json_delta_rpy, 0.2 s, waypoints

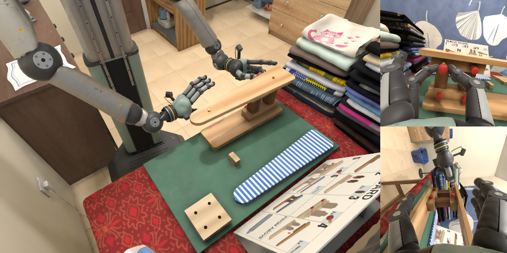R 275 271 121, -18 98 -5, -1 5 100, 119, tips 0 -69 145, 23 67 147, 0 67 147, -23 67 147. L 292 491 149, 95 18 25, 17 -98 7, 12, tips 0 15 144, 23 -78 145, 0 -15 146, -23 -78 145. Camera 868 -22 730, -61 22 -76, 41 91 -6

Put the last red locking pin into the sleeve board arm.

{"right": {"position": {"x": 0.4, "y": -0.1, "z": 0.0}, "rotation": {"roll": -0.5, "pitch": -0.1, "yaw": 0.0}, "thumb": {"thumb_x": 0.0, "thumb_y": -0.2, "thumb_z": -0.6}, "index": {"index_x": 0.0, "index_y": -0.4, "index_z": -0.3}, "middle": {"middle_x": 0.0, "middle_y": 0.1, "middle_z": -0.3}, "ring": {"ring_x": 0.0, "ring_y": 0.2, "ring_z": -0.3}}, "left": {"position": {"x": 3.7, "y": 0.3, "z": -0.1}, "rotation": {"roll": -0.1, "pitch": 0.8, "yaw": 0.0}, "grip": 0.01, "thumb": {"thumb_x": 0.0, "thumb_y": -20.3, "thumb_z": -9.9}, "index": {"index_x": 0.0, "index_y": -0.8, "index_z": -0.8}, "middle": {"middle_x": 0.0, "middle_y": 30.8, "middle_z": -16.2}, "ring": {"ring_x": 0.0, "ring_y": 0.4, "ring_z": 0.2}}}
